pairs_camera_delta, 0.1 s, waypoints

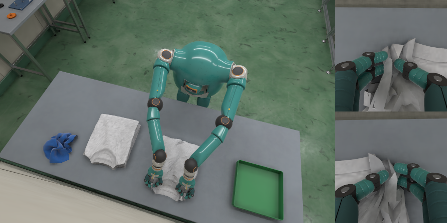R -93 440 1123, -22 85 48, -96 -28 7, 7, tips 0 -12 142, 12 12 144, -12 13 144. L 96 489 1098, -12 87 47, -96 -23 18, 9, tips 0 13 142, 12 -13 144, -12 -13 144. Base. Camera 1218, 1 -47 -88

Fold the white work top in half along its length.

R: position x=+2 y=+0 z=-1 rotation rx=+0.2 ry=+0.3 rz=+0.0 grip=-4 thumb thumb_x=+0 thumb_y=+2 thumb_z=+0 index index_x=+0 index_y=-2 index_z=+1 middle middle_x=+0 middle_y=-3 middle_z=+0 | L: position x=-1 y=+0 z=+0 rotation rx=-0.1 ry=-0.3 rz=-0.5 grip=-5 thumb thumb_x=+0 thumb_y=-2 thumb_z=+0 index index_x=+0 index_y=+2 index_z=+0 middle middle_x=+0 middle_y=+4 middle_z=+0 | base forward=+0 left=+0 turn_left=+0.0
